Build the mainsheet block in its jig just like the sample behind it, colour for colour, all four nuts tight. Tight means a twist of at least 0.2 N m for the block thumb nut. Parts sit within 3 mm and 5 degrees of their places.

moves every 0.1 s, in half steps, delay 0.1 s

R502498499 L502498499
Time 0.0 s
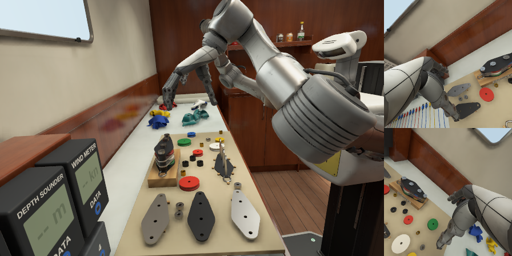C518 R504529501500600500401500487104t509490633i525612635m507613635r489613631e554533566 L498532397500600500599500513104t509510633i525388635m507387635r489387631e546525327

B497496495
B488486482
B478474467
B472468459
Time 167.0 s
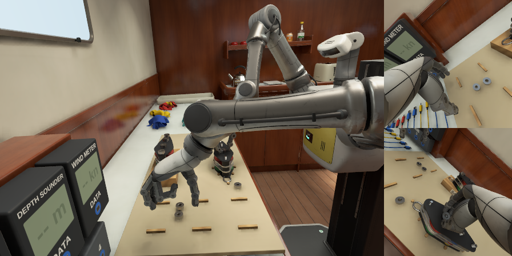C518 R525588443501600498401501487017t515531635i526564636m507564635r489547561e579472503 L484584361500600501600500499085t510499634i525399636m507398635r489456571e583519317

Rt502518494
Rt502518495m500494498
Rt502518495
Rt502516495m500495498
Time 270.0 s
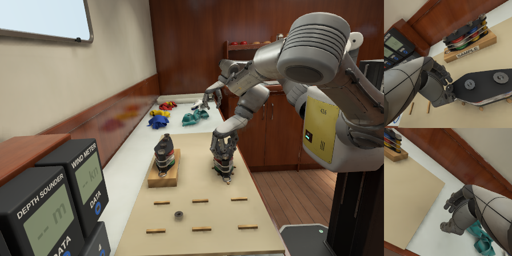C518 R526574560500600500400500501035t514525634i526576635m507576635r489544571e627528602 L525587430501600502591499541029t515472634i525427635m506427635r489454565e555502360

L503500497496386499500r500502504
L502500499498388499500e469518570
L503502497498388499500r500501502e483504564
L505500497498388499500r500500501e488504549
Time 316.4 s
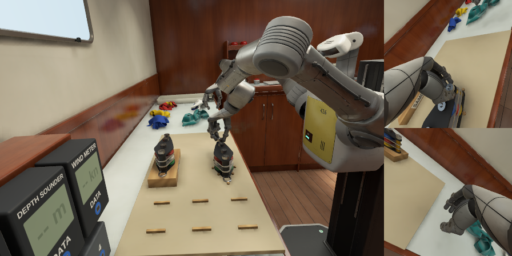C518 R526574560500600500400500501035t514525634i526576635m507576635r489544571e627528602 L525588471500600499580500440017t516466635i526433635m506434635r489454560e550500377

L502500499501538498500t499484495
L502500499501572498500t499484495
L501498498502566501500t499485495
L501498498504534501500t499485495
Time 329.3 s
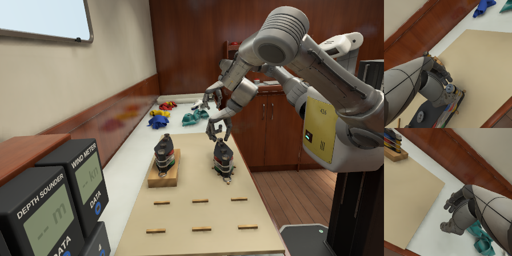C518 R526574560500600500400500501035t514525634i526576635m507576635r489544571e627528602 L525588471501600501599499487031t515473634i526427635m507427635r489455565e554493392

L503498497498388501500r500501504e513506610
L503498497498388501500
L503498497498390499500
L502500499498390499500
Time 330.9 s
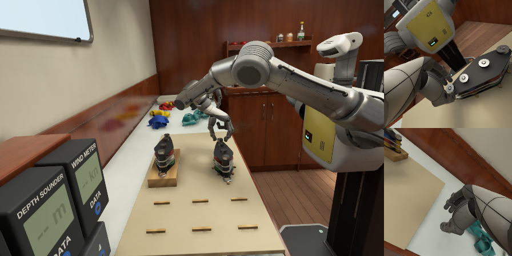C518 R526574560500600500400500501035t514525634i526576635m507576635r489544571e627528602 L525588471500600499400500498030t515472634i526427635m506426635r489456571e544509409

L501496496502388499500e518462411
L501496496504388501500
L502496499504390501500
L502498499504388501500
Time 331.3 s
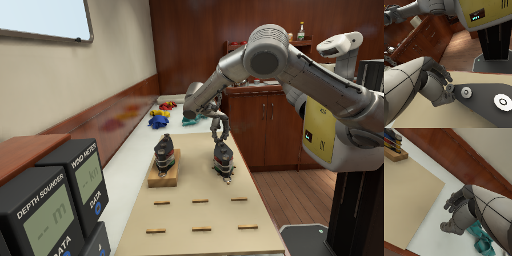C518 R526574560500600500400500501035t514525634i526576635m507576635r489544571e627528602 L525588471500600499433499426030t515472634i526427635m506426635r489456571e548500391

L501498498502388501500
L501496496502388501500
L503496497501388502500
L503498497501388502500
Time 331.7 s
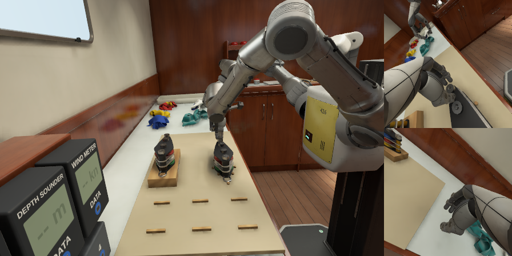C518 R526574560500600500400500501035t514525634i526576635m507576635r489544571e627528602 L525588472501600499509499400030t515472634i526427635m506426635r489456571e558489383

L502498499501388502500
L501498498501390502500e566446601
L499498498499390504500e562460608
L499498496497388503500e543482602
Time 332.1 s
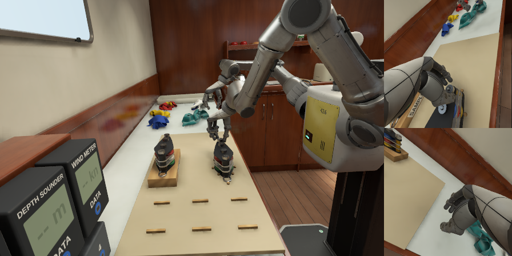C518 R526574560500600500400500501035t514525634i526576635m507576635r489544571e627528602 L525588472501600501579500438030t515472634i526427635m506426635r489456571e571476397

L502500494498388501500e511504583
L504500495498388501500e492520577
L504500495496388501500
L506500495496388499500
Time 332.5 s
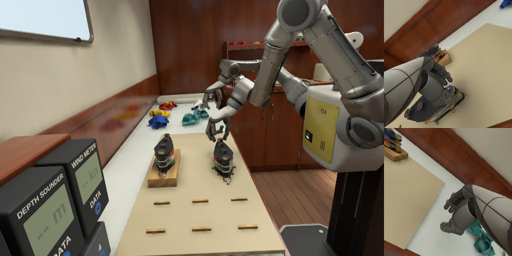C518 R526574560500600500400500501035t514525634i526576635m507576635r489544571e627528602 L524588471500600502599500516030t515473634i526427635m506426635r489456571e575476413

L509500498496388499500
L508500500496390499500
L506502500498398499500e452560542
L504502499498436499500e449548512
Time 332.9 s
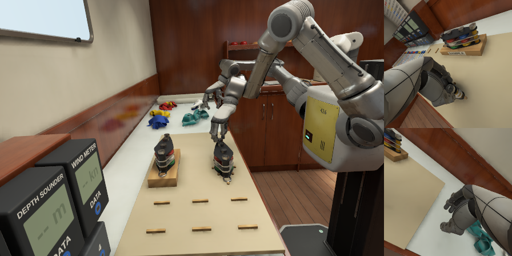C518 R526574560500600500400500501035t514525634i526576635m507576635r489544571e627528602 L525588471500600501555499583030t515473634i526427635m506426635r489456571e575482431

L502502494497476497500
L506500495
hold
Lt500498500i500502500m500500501
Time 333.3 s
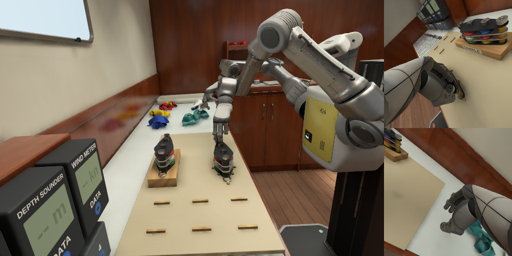C518 R526574560500600500400500501035t514525634i526576635m507576635r489544571e627528602 L525588471500600500530500596029t515473634i526427635m507428635r489456571e569487432

Lt501495500i500505500m500504501
Lt501492500i500508500m500508500
L501500498t501496500i500505500m500505500
Lt500501500i500505500m500505500
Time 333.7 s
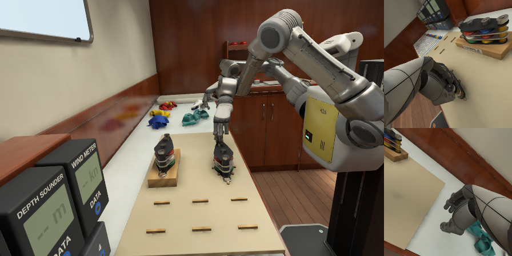C518 R526574560500600500400500501035t514525634i526576635m507576635r489544571e627528602 L525588471501600499530500595021t515469634i526431636m507431636r489456571e569488432

Lt500496499i499502499m500501499
Lt501489497i499504498m500504498r500500498
Lt502483495i499506498m500506497r500500497
Lt502483495i499507498r500500497
Lt501484495m500507497r500500497
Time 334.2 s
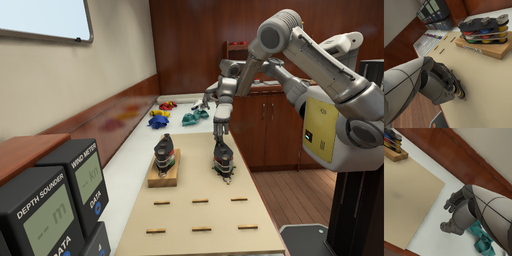C518 R526574560500600500400500501035t514525634i526576635m507576635r489544571e627528602 L525588471501600500530500595018t516467634i526433635m507434635r489456569e569488432

Lt501485496i498508498r500500497
Lt501485496r500500497
Lt501485496r500499497
Lt501485495r500499497
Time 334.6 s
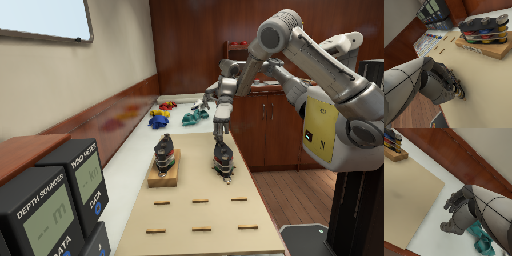C518 R526574560500600500400500501035t514525634i526576635m507576635r489544571e627528602 L525588471501600500530500595017t516467634i526434636m507434635r489456566e569488432

Lt501485495r500499497
Lt501485495r500499497
L501498496501506502500t501485495
L501498496501544502500t501485495r500499498
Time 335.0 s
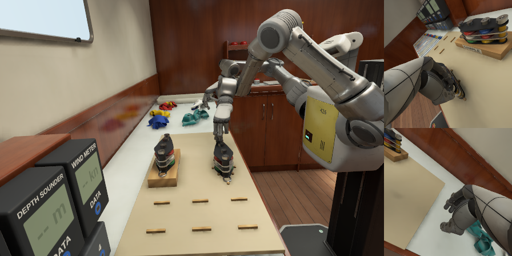C518 R526574560500600500400500501035t514525634i526576635m507576635r489544571e627528602 L525588471501600500530500595017t516467634i525434636m507434635r489455562e569488432

L501498498500584500500t501484496r500499499
L501498498500606500500t501484496
L501498498502612501500t501484496
L501498498502610501500t501484495i499506498e485484404
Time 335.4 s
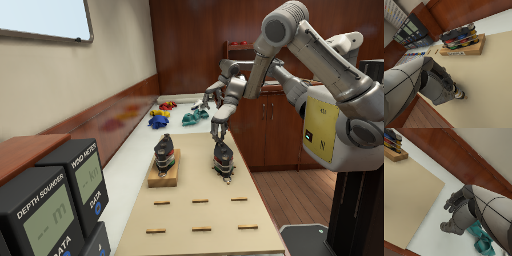C518 R526574560500600500400500501035t514525634i526576635m507576635r489544571e627528602 L525588471500600499573501568017t516468634i525434635m507434635r489454560e570483423

L501498498502610501500t501484495
L502498499502610499500t501484495
L502498499502612499500t501484495e458530373
L501498498502612499500t501484496
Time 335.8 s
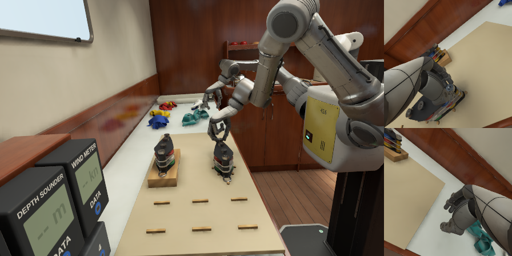C518 R526574560500600500400500501035t514525634i526576635m507576635r489544571e627528602 L525588471500600499600500494017t516467634i525434635m507434635r489453560e565482400

L502498499502612501500t501484496e473536400
L502498499502610499500t501484496
L502500499502610499500t501484495
L502498501504608499500t501484495e533460572
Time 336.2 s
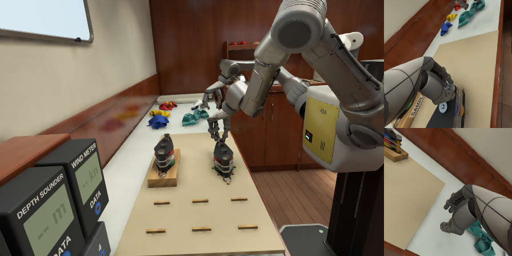C518 R526574559500600500400500501035t514525634i526576635m507576635r489544571e627528602 L525588471500600498564499423017t516467634i525434635m507434635r489453560e561487382

L501496502504606499500t500485495
L501494502502608501500t501484495m499505498e485512571
L502496501501610498500t501483495i500505498e442556520
L502500494499610498500t501481495i500502499m500501500e419582499
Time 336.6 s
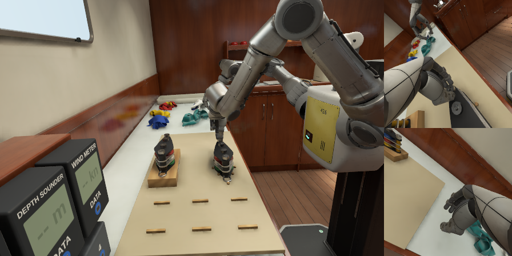C518 R527574560500600500400500501035t514525634i526576635m507576635r489544571e627528602 L525588472499600500489500401018t515470635i525437635m507437634r489453560e564482396

L501498496499610498500t501480495e414598502
L501498498499610498500t501482495m500503499e423602519
L501500498498608499500t501483495i499505499
L502500499498610499500t500484495i499506498m500506498
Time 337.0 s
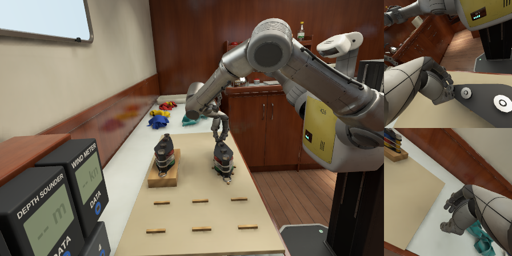C518 R526574560500600500400500501035t514525634i526576635m507576635r489544571e627528602 L525588471499600501420500440017t516467634i526434635m507434635r489453560e548500396

L504498499498610499500t500485495
L502498499498610499500t500484495e496534591
L502500499498610499500t500484495
L502498499498610499500t500484495e517508578
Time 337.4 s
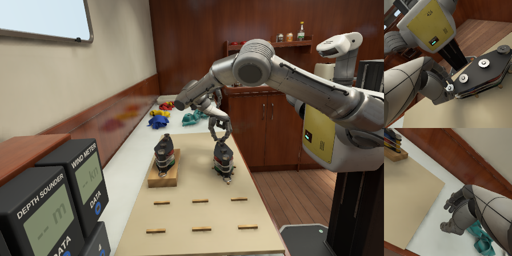C518 R526574560500600500400500501035t514525634i526576635m507576635r489544571e627528602 L525588471500600501401500516017t516467634i526434635m507434635r489453560e545509412

L502498499498610501500t500484495
L504498499498610501500t500484495
L503498497498610501500t500484495e531474536
L503498497499610502500t500484495
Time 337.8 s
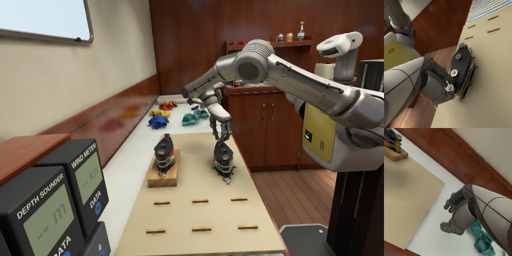C518 R526574560500600500400500501035t514525634i526576635m507576635r489544571e627528602 L525588471500600501444500583017t516467634i526435635m507434635r489453560e549508424

L503498497499610502500t500484495i499505499
L503498497499610502500t500484495e526456489
L502498499499612502500t500484495m500505498
L501498498499610502500t500483495
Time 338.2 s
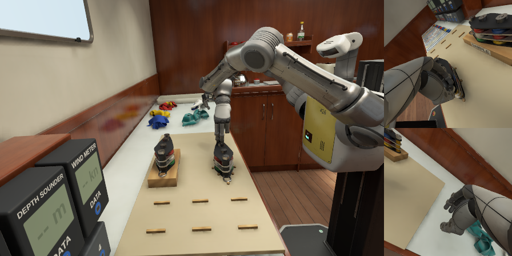C518 R526574560500600500400500501035t514525634i526576635m507576635r489544571e627528602 L525588471500600500522499598017t516467634i526435635m507435635r489453560e555499424

L501498496500610500500t500484495e509466442
L501498496500610500500t500484495
L501498496500610500500t500484495
L501498498502610501500t500484495e488498400
